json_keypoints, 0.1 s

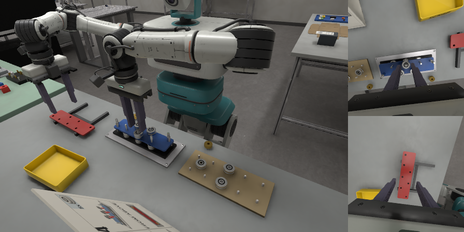R 445 -308 100, 0 0 -100, -100 2 0, 72. L 392 2 87, -1 0 -100, -1 -100 0, 36. Base. Camera 741 391 492, -66 -46 -60, -54 84 -5
{"right": {"points": [445.6, -308.1, 220.2, 491.2, -309.1, 100.1, 399.5, -307.5, 100.3]}, "left": {"points": [393.0, 2.1, 207.3, 391.2, -26.0, 87.3, 391.9, 30.0, 87.3]}, "base": [0.0, 0.0, 0.000]}

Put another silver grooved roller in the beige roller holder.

{"right": {"points": [445.5, -308.1, 220.2, 491.2, -309.2, 100.1, 399.4, -307.6, 100.2]}, "left": {"points": [392.9, 2.3, 202.8, 391.2, -25.8, 82.8, 391.9, 30.2, 82.8]}, "base": [-0.2, 0.0, 0.000]}
